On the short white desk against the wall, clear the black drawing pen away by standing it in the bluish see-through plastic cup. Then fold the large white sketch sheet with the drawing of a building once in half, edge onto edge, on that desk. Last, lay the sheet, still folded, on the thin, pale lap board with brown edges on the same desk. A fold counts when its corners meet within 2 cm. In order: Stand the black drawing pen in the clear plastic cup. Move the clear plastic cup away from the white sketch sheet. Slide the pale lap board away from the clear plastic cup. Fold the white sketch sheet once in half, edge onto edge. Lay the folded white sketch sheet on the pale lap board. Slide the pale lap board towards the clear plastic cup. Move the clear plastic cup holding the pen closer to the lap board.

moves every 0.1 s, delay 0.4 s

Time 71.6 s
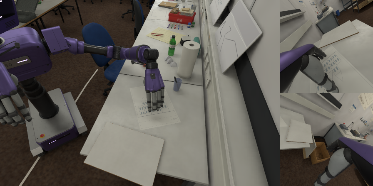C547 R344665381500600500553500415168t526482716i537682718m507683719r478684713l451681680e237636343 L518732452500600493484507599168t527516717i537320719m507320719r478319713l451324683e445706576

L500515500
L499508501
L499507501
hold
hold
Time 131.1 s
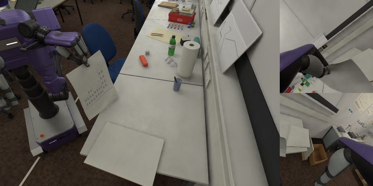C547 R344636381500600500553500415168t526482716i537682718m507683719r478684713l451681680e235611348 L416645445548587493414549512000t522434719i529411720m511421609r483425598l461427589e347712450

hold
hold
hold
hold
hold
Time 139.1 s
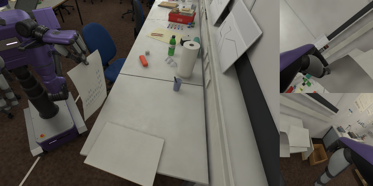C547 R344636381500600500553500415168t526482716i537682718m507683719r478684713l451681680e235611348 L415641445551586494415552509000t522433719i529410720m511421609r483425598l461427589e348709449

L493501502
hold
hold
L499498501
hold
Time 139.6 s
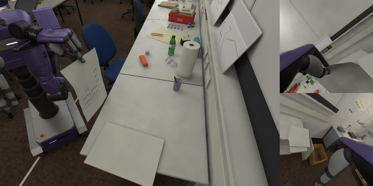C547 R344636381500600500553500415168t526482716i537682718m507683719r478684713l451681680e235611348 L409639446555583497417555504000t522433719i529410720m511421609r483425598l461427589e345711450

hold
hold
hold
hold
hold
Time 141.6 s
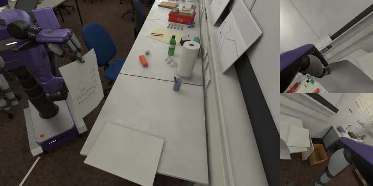C547 R344636381500600500553500415168t526482716i537682718m507683719r478684713l451681680e235611348 L409639446554584497416554504000t523434719i529411720m511421609r483425598l461427589e345710449

hold
hold
hold
hold
hold
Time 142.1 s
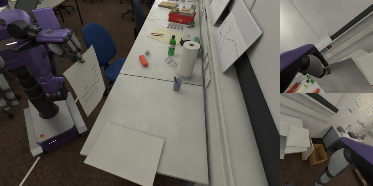C547 R344636381500600500553500415168t526482716i537682718m507683719r478684713l451681680e235611348 L409639446554584497416554504000t524434719i529411720m511421609r483425598l461427589e345710449

hold
hold
hold
hold
hold
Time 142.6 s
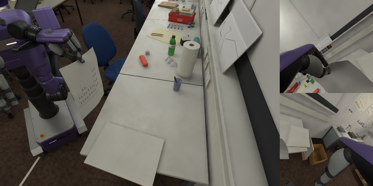C547 R344636381500600500553500415168t526482716i537682718m507683719r478684713l451681680e235611348 L409639446554584497416554504000t524434719i529411720m511421609r483425598l461427589e345710449

hold
hold
hold
hold
hold
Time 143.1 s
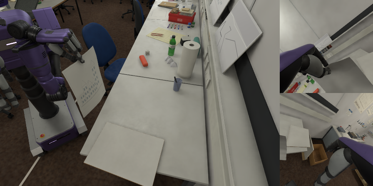C547 R344636381500600500553500415168t526482716i537682718m507683719r478684713l451681680e235611348 L409639446554584497416554504000t524434719i529411720m511421609r483425598l461427589e345710449

hold
hold
hold
hold
hold
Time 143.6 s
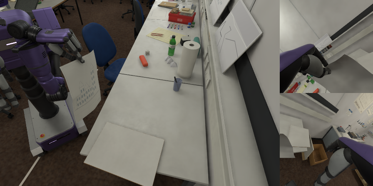C547 R344636381500600500553500415168t526482716i537682718m507683719r478684713l451681680e235611348 L409639446554584497416554504000t524434719i529410720m511421609r483425598l461427589e345710449

hold
hold
hold
hold
hold
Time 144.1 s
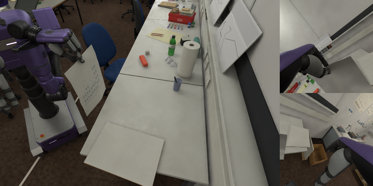C547 R344636381500600500553500415168t526482716i537682718m507683719r478684713l451681680e235611348 L409639446554584497416554504000t524434719i529410720m511421609r483425598l461427589e345710449

hold
hold
hold
hold
hold
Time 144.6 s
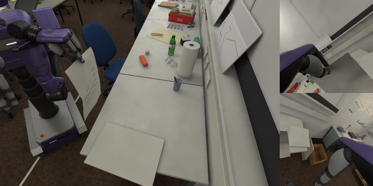C547 R344636381500600500553500415168t526482716i537682718m507683719r478684713l451681680e235611348 L409639446554584497416554504000t525434719i529410720m511421609r483425598l461427589e345710449

hold
hold
L499508502500499500500
L499517502e501524519
L499523501e502530525
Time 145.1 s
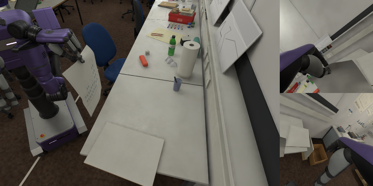C547 R344636381500600500553500415168t526482716i537682718m507683719r478684713l451681680e235611348 L409639446554584497416554504000t524434719i529410720m511421609r483425598l461427589e345710449

L499525502500500501500e501530526
L499526503e499529526
L499526502500499502500e498528526
L503524502e501524524
L509520502501500502500e506519522
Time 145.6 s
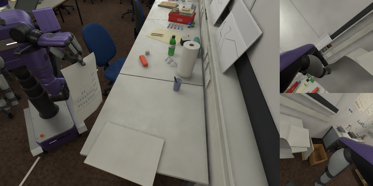C547 R344636381500600500553500415168t526482716i537682718m507683719r478684713l451681680e235611348 L409647446554584498416554503000t524434719i529410720m511421609r483425598l461427589e345720457

L516514501e513512517
L521508500500501502500e518507513
L524506500500501502500e520505512
L526506502499501502500e521506514
L525506502499501501500e521507516
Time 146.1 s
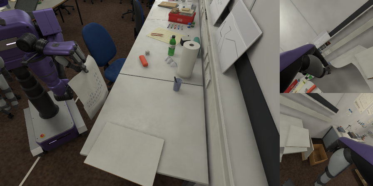C547 R344636381500600500553500415168t526482716i537682718m507683719r478684713l451681680e235611348 L412661447553585499415553503000t524434719i529410720m511421609r483425598l461427589e348731468

L525505502499502500500e521509518
L524505500e520508520
L525505500499501500500e520508520
L526506500e515508518
L526507501499501500500e508509516
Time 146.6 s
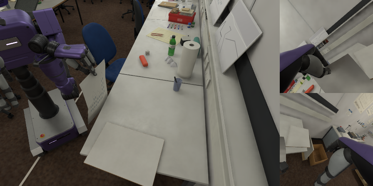C547 R344636381500600500553500415168t526482716i537682718m507683719r478684713l451681680e235611348 L425665446549587498413549505000t524434719i529410720m511421609r483425598l461427589e359732473

L526509501499501500500e504510516
L525509501499501500500
L524510500
L523511499499501499500
L522513499500501500500
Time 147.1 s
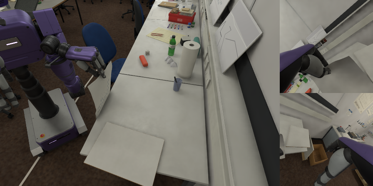C547 R344636381500600500553500415168t526482716i537682718m507683719r478684713l451681680e235611348 L438669446546589497412546507000t524434719i529410720m511421609r483425598l461427589e367733479

L520515500e500511517
L519517499499500500500e506512523
L518518499499501500500e505512524
L518518499499501500500e500511519
L517519499499501501500
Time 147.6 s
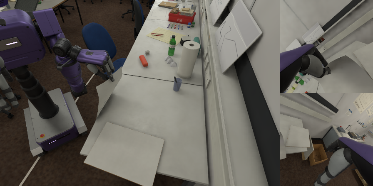C547 R344636381500600500553500415168t526482716i537682718m507683719r478684713l451681680e235611348 L452677445543590497410543509000t524434719i529410720m511421609r483425598l461427589e369737485

L518518499500501501500
L518517500500501501500
L517517499
L516517498499501500500
L515517498499501500500
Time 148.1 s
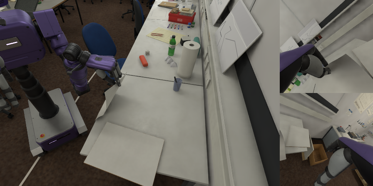C547 R344636381500600500553500415168t526482716i537682718m507683719r478684713l451681680e235611348 L461687444540592496409540510000t524433719i529410720m511421609r483425598l461427589e371740492

L513514499500501500500
L507507500
L502501501499500499500
L499498501
hold
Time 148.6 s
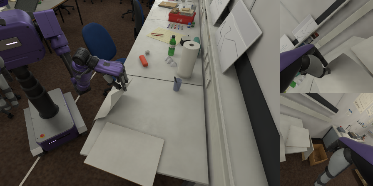C547 R344636381500600500553500415168t526482716i537682718m507683719r478684713l451681680e235611348 L471698443536593496408536513000t524433719i529410720m511421609r483425598l461427589e370743498

hold
hold
hold
L500498500
hold
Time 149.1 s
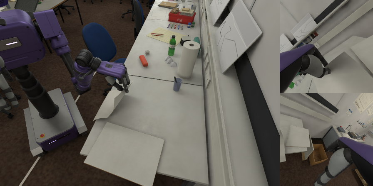C547 R344636381500600500553500415168t526482716i537682718m507683719r478684713l451681680e235611348 L472699442537593495408537513000t524433719i529410720m511421609r483425598l461427589e369744498

L500499501
hold
hold
hold
hold
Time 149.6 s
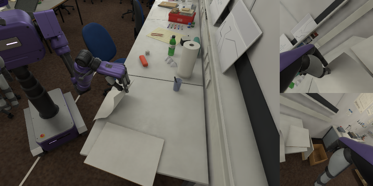C547 R344636381500600500553500415168t526482716i537682718m507683719r478684713l451681680e235611348 L472699442537593495408537513000t524433719i529410720m511421609r483425598l461427589e370744498

hold
hold
hold
hold
hold
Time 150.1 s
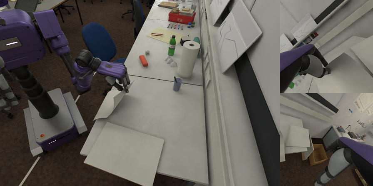C547 R344636381500600500553500415168t526482716i537682718m507683719r478684713l451681680e235611348 L472699442537593495408537513000t524433719i529410720m511421609r483425598l461427589e369744498

hold
hold
hold
hold
hold
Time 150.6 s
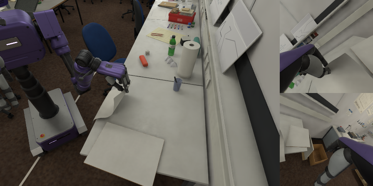C547 R344636381500600500553500415168t526482716i537682718m507683719r478684713l451681680e235611348 L472699442537593495408537513000t524433719i529409720m511421609r483425598l461427589e370744498

hold
hold
hold
hold
hold
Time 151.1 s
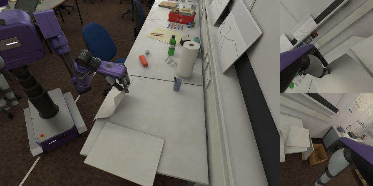C547 R344636381500600500553500415168t526482716i537682718m507683719r478684713l451681680e235611348 L472699442537593495408537513000t524433719i529409720m511421609r483425598l461427589e370744498

hold
hold
hold
hold
hold
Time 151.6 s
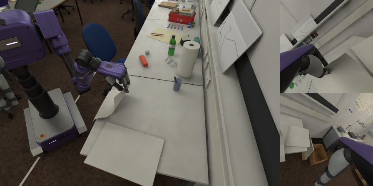C547 R344636381500600500553500415168t526482716i537682718m507683719r478684713l451681680e235611348 L472699442537593495408537513000t524433719i529409720m511421609r483425598l461427589e370744498

hold
hold
hold
hold
hold
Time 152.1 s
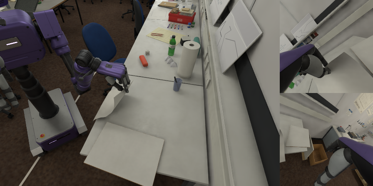C547 R344636381500600500553500415168t526482716i537682718m507683719r478684713l451681680e235611348 L472699442537593495408537513000t524433719i529409720m511421609r483425598l461427589e369744498

hold
hold
hold
hold
hold
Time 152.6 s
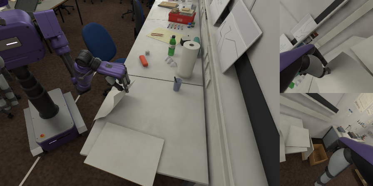C547 R344636381500600500553500415168t526482716i537682718m507683719r478684713l451681680e235611348 L472699442537593495408537513000t524433719i529409720m511421609r483425598l461427589e369744498

hold
hold
hold
hold
hold
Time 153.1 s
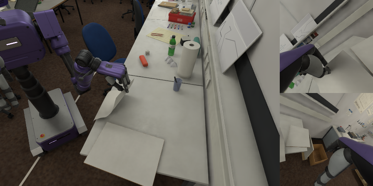C547 R344636381500600500553500415168t526482716i537682718m507683719r478684713l451681680e235611348 L472699442537593495408537513000t524433719i529409720m511421609r483425598l461427589e369744498

hold
hold
hold
hold
hold
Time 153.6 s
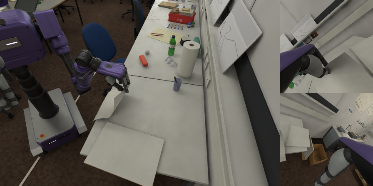C547 R344636381500600500553500415168t526482716i537682718m507683719r478684713l451681680e235611348 L472699442537593495408537513000t524433719i529409720m511421609r483425598l461427589e370744498

hold
hold
hold
hold
hold
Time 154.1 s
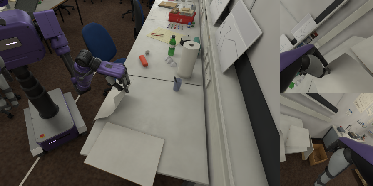C547 R344636381500600500553500415168t526482716i537682718m507683719r478684713l451681680e235611348 L472699442537593495408537513000t524433719i529409720m511421609r483425598l461427589e370744498

hold
hold
hold
hold
hold
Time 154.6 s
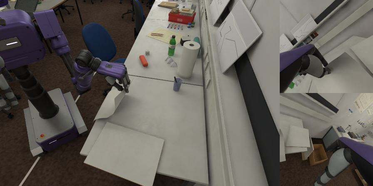C547 R344636381500600500553500415168t526482716i537682718m507683719r478684713l451681680e235611348 L472699442537593495408537513000t524433719i529409720m511421609r483425598l461427589e370744498

hold
hold
hold
hold
hold
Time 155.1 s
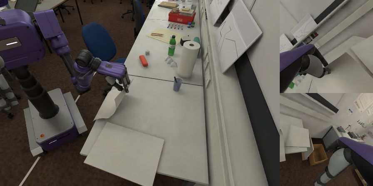C547 R344636381500600500553500415168t526482716i537682718m507683719r478684713l451681680e235611348 L472699442537593495408537513000t524433719i529409720m511421609r483425598l461427589e370744498

hold
hold
hold
hold
hold
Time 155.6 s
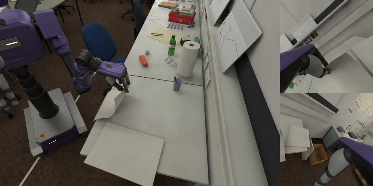C547 R344636381500600500553500415168t526482716i537682718m507683719r478684713l451681680e235611348 L472699442537593495408537513000t524433719i529409720m511421609r483425598l461427589e370744498

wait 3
Rt501500500i500501500
Rt530515504i501512495m500506500r500501500
Rt583567493i504536482m500529495r499514496l498503498
Rt600618463i508561460m500553483r496538484l493511493
Rt558646429i508553459m501566467r494546477l486523482
Rt485629424i505529473m501543474r494540474l483528476
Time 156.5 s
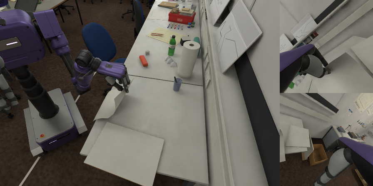C547 R344636381500600500553500415168t528482717i537682718m507683719r478684713l451681680e235611348 L472699442537593495408537513000t524433719i529409720m511421609r483425598l461427589e370744498

Rt459576454i502510489m501520483r495529475l486526474
Rt477524487i501506493m500511489r498512489l494508491
Rt501495505i495492508m499494505r499500500l498504495
Rt496475517i485440539m498431537r501464524l501486512
Rt479454520i484381544m500346516r507376526l509428527
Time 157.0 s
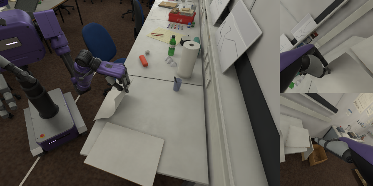C547 R344636380500600499553499415059t618666639i545743680m508759687r471740684l435705661e235610348 L472699442537593495408537513000t524433719i529409720m511421609r483425598l461427589e370744498

Rt458435510i492373524m503341446r512337464l524373494
Rt445428493i501412499m505403417r510381417l525387439
Rt460452485r505459428l506445425
Rt478477489i500488497m501496485r501495472l509490457
Rt496495495i500494498m500499491r501499489l505500487
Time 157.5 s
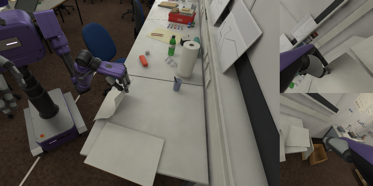C547 R344636381499600501553501415000t587640655i528648725m507633711r475648708l442653686e235611349 L472699442537593495408537513000t524433719i529409720m511421609r483425598l461427589e369744498

Rt497496499i500496499r500501492l502501496
Rr500501495
hold
R501502501500498499500e495506496 L501499500500499500500
R505507500500495497500e487502493 L505501497
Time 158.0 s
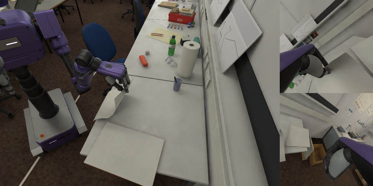C547 R344636381500600500553500415000t540579641i530585718m511576632r483569619l460567606e235611348 L472699442537593495408537513000t524433719i529409720m511421609r483425598l461427589e370744498

R509514499499491495500e476501488 L509502495500499501500
R512519499499487493500e469506484 L511501494500498501500
R514523500499484491500e470524481 L509502494
R516525499500483489500e474540481 L508503494500498500500
R517527499500483489500e474548481 L509503494e506498499
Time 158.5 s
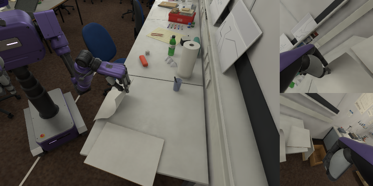C547 R346639380502600499557498418000t537577641i530584718m511576630r483570616l461568605e230609346 L474700441536593495408537512000t524433719i529409720m511421609r483425598l461427589e371743497

R516526499501483489500 L509502493500499500500e511496504
R515523500501484489500 L509500494499498500500e513495506
R515524501500484489500 L508502494499498500500e513497506
R516526499500484489500 L509504494e511497504
R516527499500483489500 L509504494500499500500e506497499
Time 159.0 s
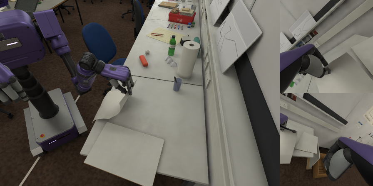C547 R356652379515599499578487439000t537577641i530584718m511576630r483570616l461568605e218622339 L479702437535594497407535509000t525433719i529409720m511421609r483425598l461427589e374741496

R516525498500483488500 L508501495e503496496
R516525499501484488500 L507500495499499500500e502496495
R516527499501484488500 L507501497499499500500
R515528498501484489500
R515527498501484489500
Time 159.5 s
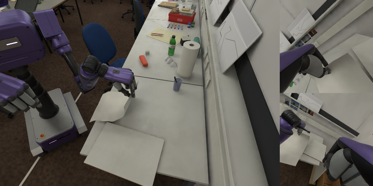C547 R366665379529596504591474467000t537577641i530584718m511576630r483570616l461568605e208643335 L484704434534594499406534506000t525433719i529409720m511421609r483425598l461427589e379739497

R516527498501484488500
R516527498500486489500e496527504
R515524497500488490500e499512502
R514519497501489491500e504515504
R514518496501490492500
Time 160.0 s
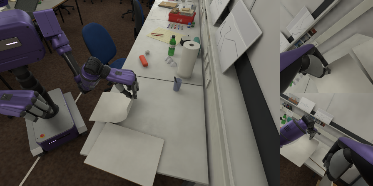C547 R376679379541590515591459498000t537577641i530584718m511576630r483570616l461568605e202660335 L486704432533594499406533505000t525433719i529409720m511421609r483425598l461427589e380738496

R514521495500490492500
R515521496500489492500
R515523499500488492500
R517524501500487492500
R521530505500486492500
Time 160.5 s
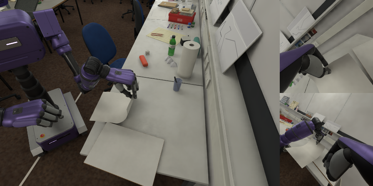C547 R383690379548584525583448519000t537577641i530584718m511576630r483570616l461568605e203665337 L486704433534594498406534505000t525433719i529409720m511421609r483425598l461427589e380738496

R526533509500486493500
R531534516500490495500e555518535
R533532522499494497500e552508532
R532529525498497499500e545504530
R531526526498500500500e538501526
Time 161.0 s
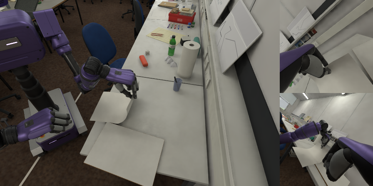C547 R394705379552576539564436542000t537577641i530584718m511576630r483570616l461568605e224693353 L486704432534594498406534505000t525433719i529409720m511421609r483425598l461427589e380738496

R528524527e530494518
R525522527e525488512
R520517522e522488510
R516514515e520491511
R509507507e514494508
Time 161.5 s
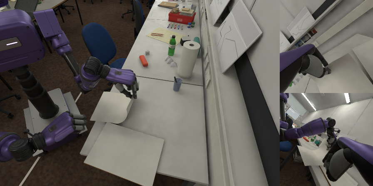C547 R411721391551573546555432548000t537577641i530584718m511576630r483570616l461568605e245695367 L486704432534594498406534505000t525433719i529409720m511421609r483425598l461427589e380738496

R502501503e509498506
Re506499506
hold
hold
hold
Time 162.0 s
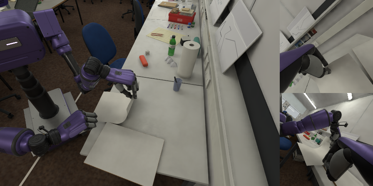C547 R420729399551574544556433548000t537577641i530584718m511576630r483570616l461568605e250691369 L487705432534594498406534505000t525433719i529409720m511421609r483425598l461427589e380739496

hold
R498498501 L499499501
hold
hold
R499498501
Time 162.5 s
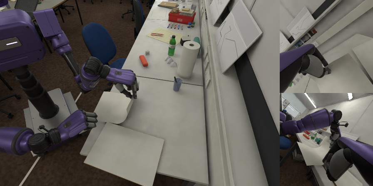C547 R420729399551574543557433548000t537577641i530584718m511576630r483570616l461568605e250691369 L486705432534594498406534505000t525433719i529409720m511421609r483425598l461427589e380738496

hold
R500499505500500499500 L501499501
R503502511e512498508 L503499499
R505504518501500499500e513495508 L504498498
R507503521e514496510 L504498497e509495501
R505504521501500499500e513500512 L503498498e511496505
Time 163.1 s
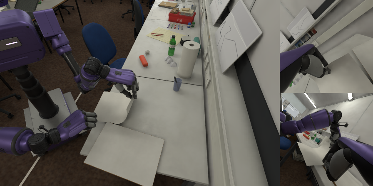C547 R420729399552574543556433548000t537577641i530584718m511576630r483570616l461568605e249691369 L487705432534594498406534505000t525433719i529409720m511421609r483425598l461427589e380738497

R504507518e512505514
R502510512500500499500e511509515
R501511507e510508516
R499510503e510507514
R498510501e509506513
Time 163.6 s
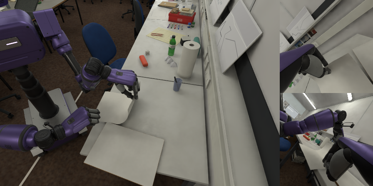C547 R423732409552573545555431547000t537577641i530584718m511576630r483570616l461568605e251690369 L489704431534594499406534504000t525433719i529409720m511421609r483425598l461427589e383737497

R498508500e509505512
Re509502511
R499499501
hold
hold
